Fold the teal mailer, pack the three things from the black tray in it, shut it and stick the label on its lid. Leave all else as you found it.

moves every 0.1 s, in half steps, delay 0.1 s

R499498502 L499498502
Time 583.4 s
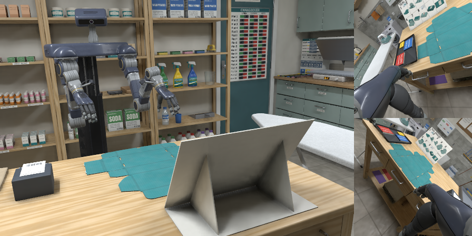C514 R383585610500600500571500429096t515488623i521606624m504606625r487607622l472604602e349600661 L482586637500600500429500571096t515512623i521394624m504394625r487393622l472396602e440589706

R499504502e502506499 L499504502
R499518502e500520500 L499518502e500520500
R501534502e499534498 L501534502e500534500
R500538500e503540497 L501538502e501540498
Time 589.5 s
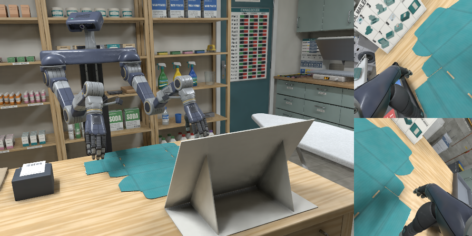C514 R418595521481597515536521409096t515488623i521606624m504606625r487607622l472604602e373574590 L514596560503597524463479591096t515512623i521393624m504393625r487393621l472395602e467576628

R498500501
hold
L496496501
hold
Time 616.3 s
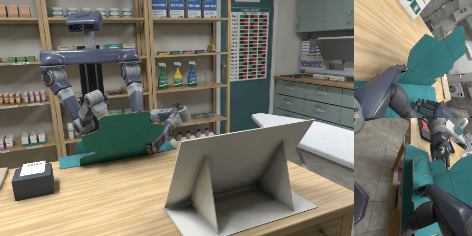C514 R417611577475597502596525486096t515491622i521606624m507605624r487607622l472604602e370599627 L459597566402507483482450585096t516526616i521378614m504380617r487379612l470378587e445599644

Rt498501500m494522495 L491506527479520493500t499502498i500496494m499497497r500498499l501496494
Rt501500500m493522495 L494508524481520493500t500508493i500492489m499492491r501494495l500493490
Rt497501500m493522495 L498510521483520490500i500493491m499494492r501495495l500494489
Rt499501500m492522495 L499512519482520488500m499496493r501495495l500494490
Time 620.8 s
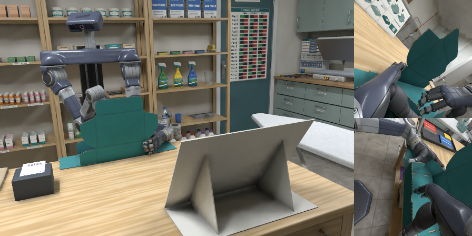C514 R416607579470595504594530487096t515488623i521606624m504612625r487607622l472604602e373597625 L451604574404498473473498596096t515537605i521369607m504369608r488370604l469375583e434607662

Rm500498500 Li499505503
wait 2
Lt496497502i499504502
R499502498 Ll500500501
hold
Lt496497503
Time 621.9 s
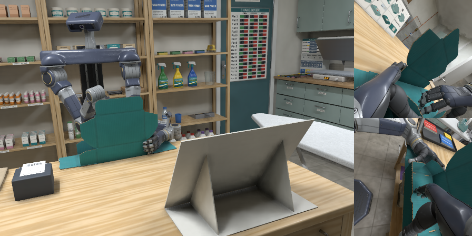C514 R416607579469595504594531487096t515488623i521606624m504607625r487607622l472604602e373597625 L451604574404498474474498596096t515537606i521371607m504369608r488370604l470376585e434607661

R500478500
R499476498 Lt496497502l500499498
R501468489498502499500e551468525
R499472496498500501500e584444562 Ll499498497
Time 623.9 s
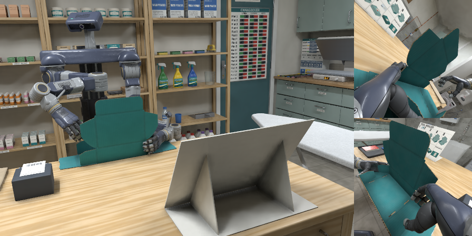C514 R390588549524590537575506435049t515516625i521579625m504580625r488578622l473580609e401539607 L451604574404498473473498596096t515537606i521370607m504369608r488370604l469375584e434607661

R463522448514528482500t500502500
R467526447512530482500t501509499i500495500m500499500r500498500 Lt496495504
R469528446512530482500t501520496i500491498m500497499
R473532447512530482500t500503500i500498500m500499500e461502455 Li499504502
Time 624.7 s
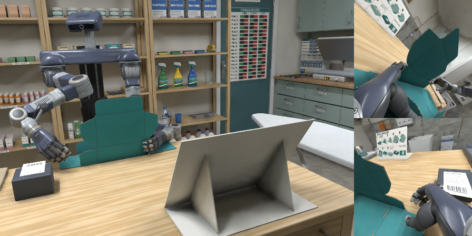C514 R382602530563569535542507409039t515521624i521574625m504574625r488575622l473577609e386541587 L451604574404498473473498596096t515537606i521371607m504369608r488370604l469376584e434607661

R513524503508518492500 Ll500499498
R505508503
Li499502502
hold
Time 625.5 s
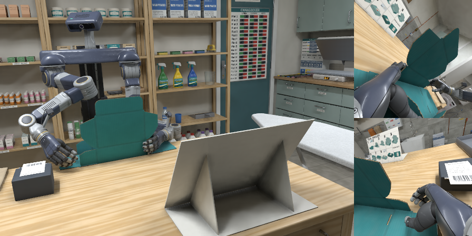C514 R390606533570564531532509406040t515520624i521574625m504574625r488575622l473577609e390543591 L451604574404498473473498596096t515537606i521370607m504369608r488370604l470377586e434607661

R513502561e529490538 Ll499497495
R502504566e524492535 Ll499497495
R508504566 Ll499497494
R527502561 Ll499497494
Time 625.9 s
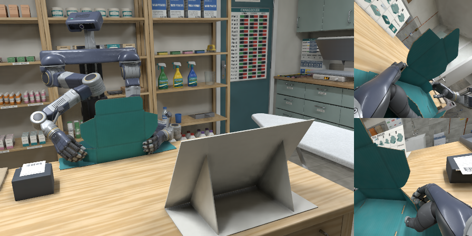C514 R394606546570564530532509406041t515520624i521576625m504574625r488575622l473577609e397541601 L451604574404498474474498596096t515536606i521370607m504369608r488370604l470375583e434607661

R547500551i500497500 Ll499497494
R563500539i501497500
R568500529e524476556 Ll500498496
R558500523e517478545
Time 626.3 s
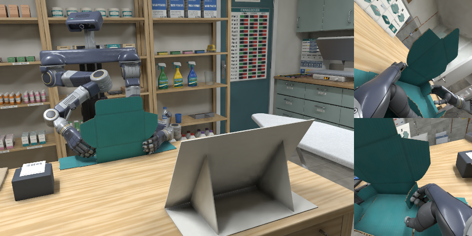C514 R405606557570564530532509406040t515519625i521574625m504574625r488575622l473577609e404539613 L451604574404498474474498596096t515536606i521370607m504369608r488370604l469373581e434607661

R537502515e510484528
R488502493 Ll500498496
R439502473 Lt497495504
R407502464
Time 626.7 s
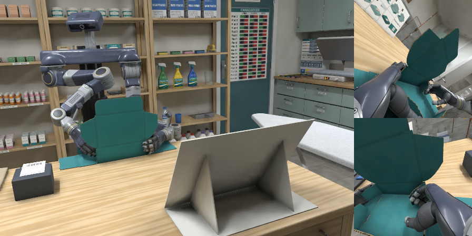C514 R408606558570564530532509406039t515519625i522573625m504574625r488575622l473577609e405536618 L451604574404498474474498596096t515536606i521370607m504369608r488370604l469373581e434607661

R395502467i500501500e458532416 Li500504503
R391502482e453530420
R394502500e455532434
R413502524
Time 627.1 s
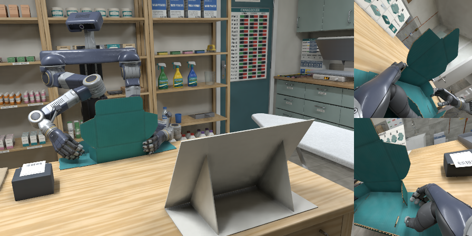C514 R385606553570564530532509406040t515519625i522574625m504574625r488575622l473577609e397543601 L451604574404498473474498596096t515536606i521370607m504369608r488370604l469373581e434607661

R436502540 Ll500498496
R474502542
R508500537 Lt498495503
R537500529
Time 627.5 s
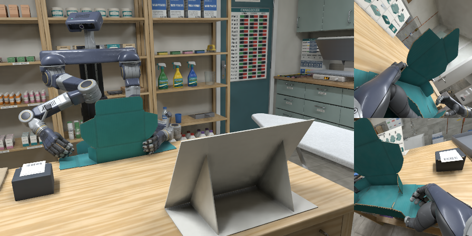C514 R375607561570564530532509406040t515519625i522574625m504574625r488575622l473577609e393548596 L451604574404498473474498596096t515536606i521370607m504369608r488370604l469373581e434607661

R551500513e531472537
R550498484
R544496457
R547498452
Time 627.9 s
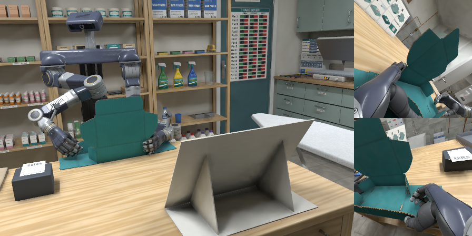C514 R385606561570564531532509406040t514519625i522574625m504574625r488575622l473577609e398544602 L451604574404498474474498596096t515536606i521370607m504369608r488370604l469373581e434607661

R554500462t501501500 Lt498496503
R562500485e519476530 Li499503502
R569500504t502499500i499504500m500502500r500502500l500502500e522476542
R571500516498500499500t502498500e525480551 Lt498497503
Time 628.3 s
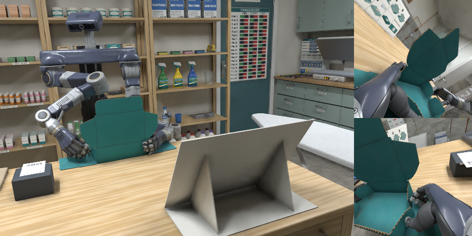C514 R397606555570564531533509406040t514519624i521574625m504574625r488575622l473577609e401540606 L451604574404498473473498596096t515536606i521370607m504369608r488370604l469373580e434607661

R568500521t503496500i500505500m500504500r500504500l500504500e523478552
R556500522498498499500t503487499i500513500m500511500r500511500l500511500
R540500518495496497500t502492500i500507500m500504500r500504500l500504500
R524502512495496497500t501485499i500514499m500509500r500509500l500508499 Lt498497503
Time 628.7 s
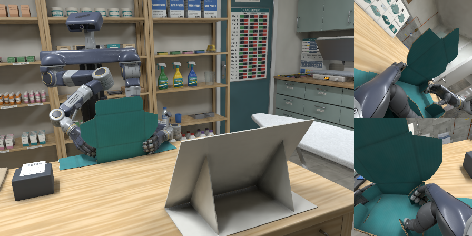C514 R411606559571564530534507406055t516512624i521583625m504582625r488583622l472586610e405536617 L451604574404498473473498596096t515536606i521370607m504369608r488370604l469373580e434607661

R514502506496498499500t501479499i500517499m500514500r500514500l500511496
R509502504t501475497i501522498m500516500r500515500l499514495
R507500502500500500500t500480497i501518498r500511499 Lt499496502
Rt500488497i501511497 Ll500499497
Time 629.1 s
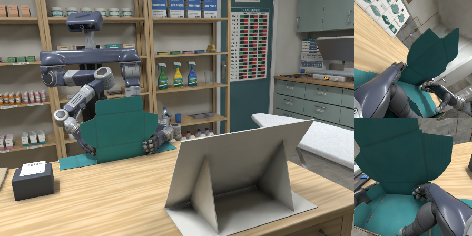C514 R414606560571564530535504407093t516492624i521603624m504597625r488597622l472598606e406536620 L451604574404498473473498596096t515537606i521370607m504369608r488370604l469373580e434607661

R501500502t500491497r500502500l500501500 Li500504503l500499497
Rt500495498i500501500
Rt500506502i500493503m500499500
Rt500513503i499488503m500498500
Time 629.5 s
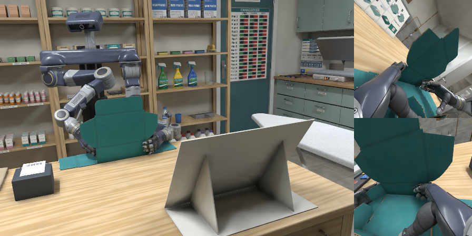C514 R414606561571564530536504407096t515487622i521609623m504599625r487600622l472600605e406536621 L451604574404499473473499596096t514537605i521370607m504369608r488370604l469373581e434607662

Ri500489503 Ll499498496
Rt500513502i500492501m500498500
hold
Rt500505500i500497500m500497500r500493500l501494503 Lt500497503
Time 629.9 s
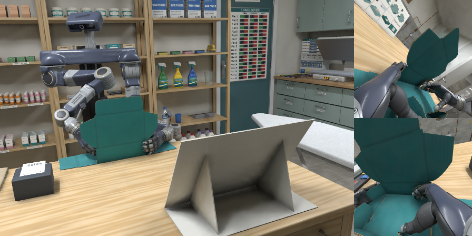C514 R414606561571564530535505407079t516502626i521596626m504596625r487600622l472600605e406536621 L451604574404499473473498596096t514537605i521370607m504369608r488370604l469373581e434607661

R489500497t500513500i500493501m500494500r500492500
R473500493504502501500t501525499i499486501m500491500r500493500
R456500485507506502500t501526497i499485500m500491500r500495500l500496502e489504468
R443500481505506503500t501521495i500487498m500491499r500494500l500495502e487502460 Li499504503
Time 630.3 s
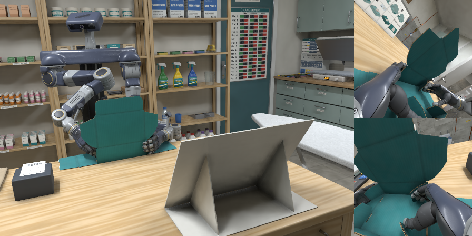C514 R410606560571564530534507406051t516520626i521585627m504589625r488592622l473594608e406537619 L451604574404499473473499596096t514537606i521370607m504369608r488370604l469373580e434607661

R424492473t501521492i500481496m500482498r500487500l500487501e478510444
R410484469502500501500t501513494i500483496m500482498r500485500l500486501
R433488475t498483503i500501500m500494501l499492500e479542462 Lt500497503
R472496489l500496500e496564507
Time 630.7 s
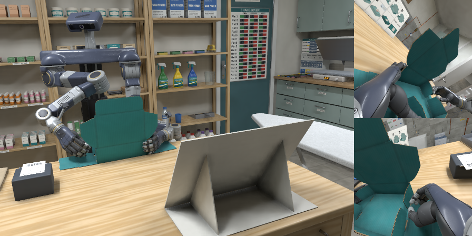C514 R394604553570564530532509406009t517543618i520564623m504570623r488578622l473579610e401539607 L451604574404499473473499596096t515537606i521370607m504369608r488370604l469373580e434607661

R521504509e506476507 L500500500500500500500i500504503
Re505446496
Lt501497502l499500500
Lt501501499i500500499l500501502
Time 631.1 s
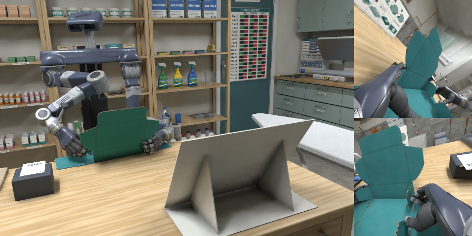C514 R396605554570564530532509406039t515520624i521574625m504574625r488575622l473577610e401539607 L451604574404500473473499596096t515535608i520373609m504369608r488370604l469373580e434607661

Li501499499l500501501
Li502498499l501501501
R498500501 Lt500501499i502498499
Li502498499
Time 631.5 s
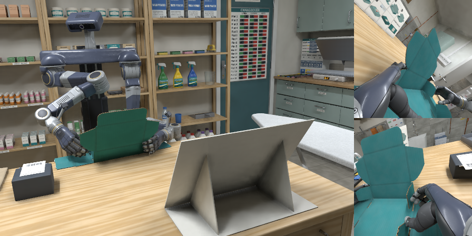C514 R395604554570564530532509406040t515520624i521574625m504574625r488575622l473577610e401539607 L451604574404500473473499596096t515536607i520372608m504369608r488370604l469375582e434607662

Ll500501501
Li501498499
Re503526512 Li501499499l500501501
Re506560529
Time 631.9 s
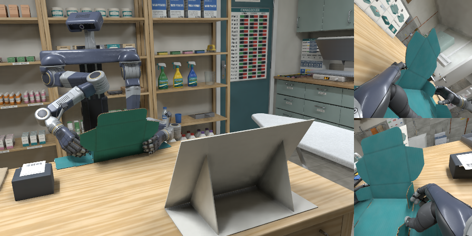C514 R395604554570564530532509406040t515520624i521574625m504574625r488575622l473577610e401539607 L451604574404499473473499596096t515536606i521370607m504369608r488370604l469376584e434607662

Re504576538 Ll500499500
Re498578538
Re492578538
Re485578535
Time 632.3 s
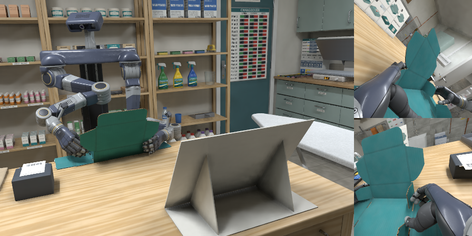C514 R395604554570565530532509406040t515520624i521574625m504574625r488575622l473577610e401554614 L451604574404499473473499596096t515536606i521370606m504369608r488370604l469375583e434607662

Re478576533
Re474574532 Li501500500
Re467572530
Re462570527
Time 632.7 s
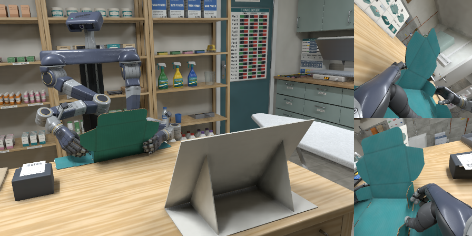C514 R395604554570565530532509406040t515520624i521574625m504574625r488575622l473577610e397570622 L451604574404499473473499596096t515536606i521370606m504369608r488370604l469375583e434607662

Re457566524
Re453564524
Re448560521 Li501501501
Re443556518
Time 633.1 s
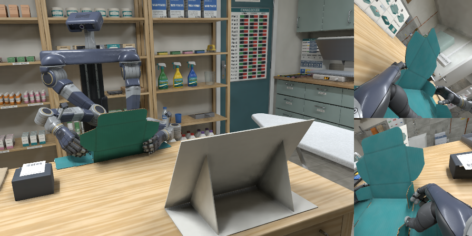C514 R395604554570565530532509406040t515520624i521574625m504574625r488575622l473577610e387585627 L451604574404500473473499596096t515536606i521370606m504369608r488370604l469375583e434607662

Re438552515
Re437548513
Re436542509
R498498501e436538507
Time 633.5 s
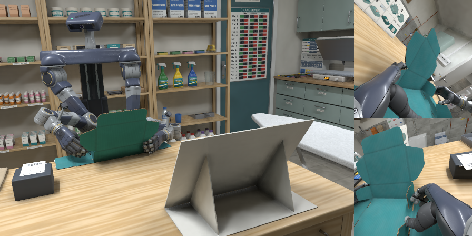C514 R395604554570565531532509406040t515520624i521574625m504574625r488575622l473577610e374597630 L451604574404499473473499596096t515536606i521370607m504369608r488370604l469375583e434607662

Re437532505
Re441526504
Re447520502 Ll500500499
Re451518501
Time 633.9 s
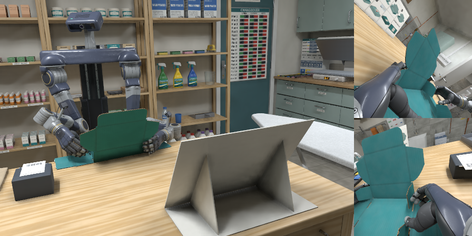C514 R395604554570565530532509406040t515520624i521574625m504574625r488575622l473577610e360604631 L451604574404500473473499596096t515536606i521370607m504369608r488370604l469375583e434607662

Re454514500 Ll501500500
Re460510499 Ll499498497
Re465508499
Re468508498 Ll500500499
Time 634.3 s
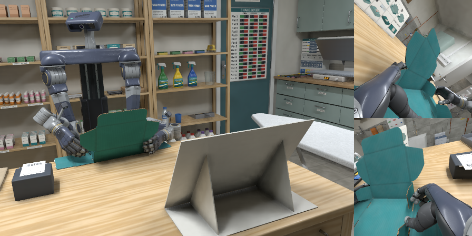C514 R395604554570564530532509406040t515520624i521574625m504574625r488575622l473577610e350607631 L451604574404500473473499596096t515536606i521370607m504369608r488370604l469374582e434607662

Re470506498 Ll501501502
R498498501498500499500t500497500i500503500m500503500r500503500l500503500e474504497 Ll501502503
R479492493487494497500t500490500i500510500m500510500r500510500l500510500e484502494 L494510502500500508500l501502503
R460484484476486494500 L492520502502502514500
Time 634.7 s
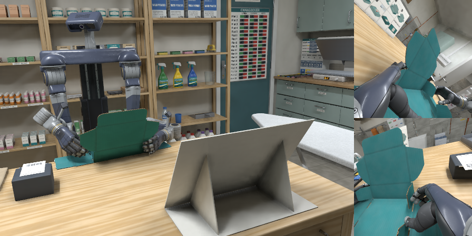C514 R395604554570565530533507406042t515518624i521576625m504576625r488576622l473578610e343608630 L451604574404499473473499596096t515536606i521370607m504369608r488370604l469375583e434607662

R456484485471480492500l500506499 L493522504503502512500l501501502
R464488489469480492500 Ll501502502
R470490496469482494500 Ll501502503
R471490500471482493500 Ll501502502
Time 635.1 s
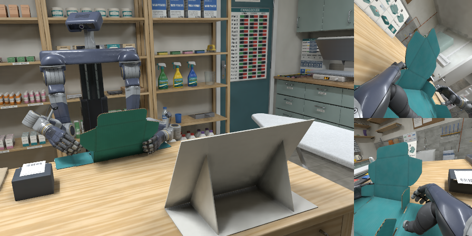C514 R386601551570567525545484412059t515510624i521584625m504584625r488585622l473586609e342608628 L451604574404499473473499596096t515536606i521370607m504369608r488370604l470377586e434607661

R469492500471480493500 Ll501502503
R466494499471480493500 Ll500501500
R466498503471482493500 Ll500499499
R468502505469482494500 Li500501501l500499499
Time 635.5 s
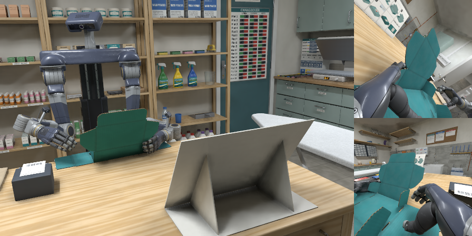C514 R379600550571568520556464426059t515510624i521584625m504584625r488585622l472587609e342608626 L451604574404499473473499596096t515536606i521370607m504369608r488370604l471379588e434607661

R469504507469480494500 L495520504
R468506505471480493500 Li500502501l500500499
R468508505471482493500
R469508507471482493500 Ll499498498
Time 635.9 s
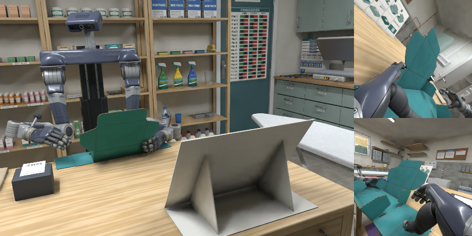C514 R371601551572568514563445445059t515510624i521584625m504584625r488585622l472587609e341607623 L451604574404499473473499596096t515536606i521370607m504369608r488370604l470378587e434607661

R469510509472480495500 Li501501501l499498498
R471514508472480495500
R472516506471480493500 Ll500501500
R477518506471482493500 Ll500501500
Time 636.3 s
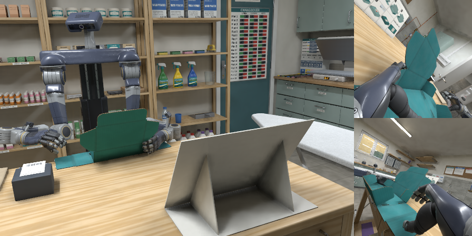C514 R365603553573567509566432468059t515510624i521584625m504584625r488585622l472587609e340606620 L451604574404499473473499596096t515536606i521370607m504369608r488370604l470377586e434607661

R481522507469482494500e486496487
R486526510470480496500e470500496 Ll499499498
R492528508474482495500e463502500 Ll499497496
R497532505478486494500e468502503
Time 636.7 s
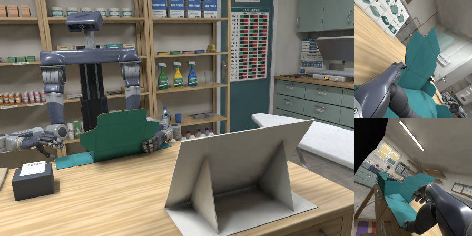C514 R361608554576565505565425494058t515511624i521584625m504584625r488585622l472587609e336606617 L451604574404499473473499596096t515536606i521370607m504369608r488370604l471379589e434607661

R509536502487490497500t499495500e478502504 Ll498496495
R518538499t498489501e491502507 Ll498496495
R518532499t497481502 Ll498496495
Rt496475502 Li501501501
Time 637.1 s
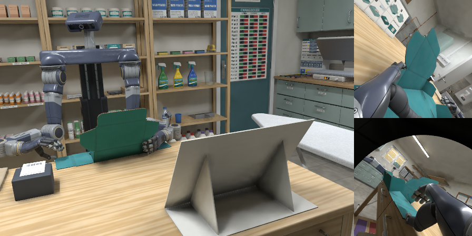C514 R360612554577564503564423505041t518528622i521584625m504584625r488585622l472587609e331606617 L451604574404499474474500596096t515536606i521370607m504369608r488370604l470377586e434607661

R517524502502500499500t496468502 Ll499496495
Rt496464501 Ll499496494
Rt495460500
Rt495456499
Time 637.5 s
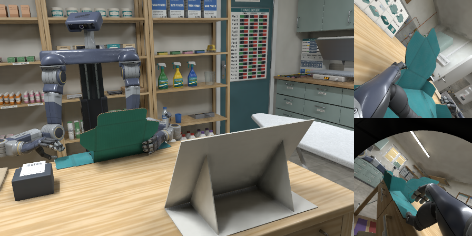C514 R360612554576564503564424505041t517529622i521584625m504584625r488585622l472587609e331606617 L451604574403499474474500597096t515536606i521370607m504369608r488370604l469373581e434607661

Rt495455498
R515508500t495452496
R513476503t495451495
R509452502504502501500t496457494 Ll500499498
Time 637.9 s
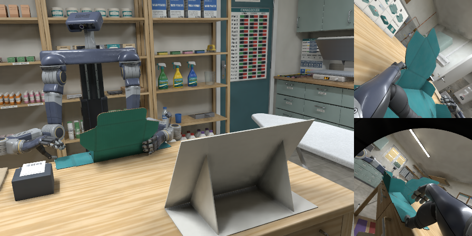C514 R362610554576565503565424505051t516518625i521584625m504584625r488585622l472587609e331606617 L451604574403498474474500597096t515536606i521370607m504369608r488370604l469373581e434607661

R504436501505504503500 Li500501501
R504426499507510509500t500499499
R506422498509518518500t502520504
R510422499513522523500t503511504i500516500m500516500r500516500l500513496 Ll499498497
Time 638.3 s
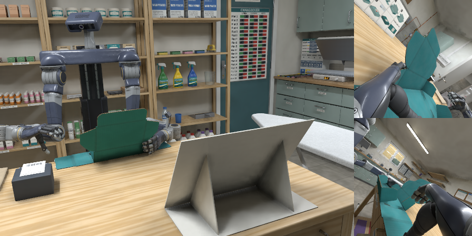C514 R362596554572569502569428498084t513485621i521584625m504584625r488585622l472587609e332606616 L451604574404499473473499596096t515536606i521370607m504369608r488370604l469374582e434607661

R516424504513522525500t502499501i500519500m500521500r500522500l500517493 Li501501501
R528434513513522525500m500519500
R544450525513524525500t500494499i500507499l500507496 Ll500499498
R558470536513524525500t500498500i500503499l499504498 Ll500499499
